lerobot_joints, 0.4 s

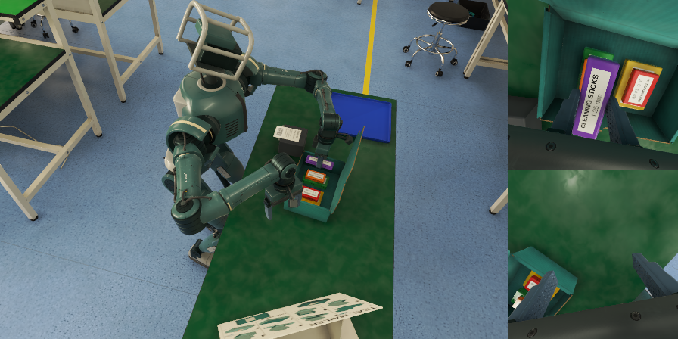R joints 106 65 -90 117 -82 96 -88, 405 -277 211, 9 0 -100, -64 -77 -6, 100. L joints 84 22 -79 93 85 -99 70, 462 51 133, 0 0 -100, 0 -100 0, 35. Torso joints 330. Base. Camera 539 -976 1215, -21 62 -76, 93 36 3
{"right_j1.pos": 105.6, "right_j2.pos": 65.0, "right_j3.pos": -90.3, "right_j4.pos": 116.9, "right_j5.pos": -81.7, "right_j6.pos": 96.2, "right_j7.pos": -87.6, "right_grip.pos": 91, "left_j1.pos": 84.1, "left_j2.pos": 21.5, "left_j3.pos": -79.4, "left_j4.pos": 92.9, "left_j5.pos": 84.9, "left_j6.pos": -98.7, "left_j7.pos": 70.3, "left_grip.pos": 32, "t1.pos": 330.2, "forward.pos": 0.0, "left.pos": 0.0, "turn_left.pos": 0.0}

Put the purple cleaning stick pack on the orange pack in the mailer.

{"right_j1.pos": 105.6, "right_j2.pos": 65.0, "right_j3.pos": -90.3, "right_j4.pos": 117.0, "right_j5.pos": -81.7, "right_j6.pos": 96.2, "right_j7.pos": -87.6, "right_grip.pos": 91, "left_j1.pos": 78.3, "left_j2.pos": 21.9, "left_j3.pos": -82.5, "left_j4.pos": 92.7, "left_j5.pos": 79.4, "left_j6.pos": -93.6, "left_j7.pos": 69.6, "left_grip.pos": 26, "t1.pos": 330.2, "forward.pos": 0.1, "left.pos": 0.1, "turn_left.pos": 0.0}
